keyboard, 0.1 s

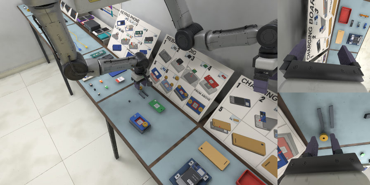R 11 711 732, 0 100 0, -78 0 -62, 38. L 455 418 443, 23 93 -29, -79 0 -62, 94. Base. Camera 747, 0 73 69, 100 0 0

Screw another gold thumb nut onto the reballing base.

R> f1 w1
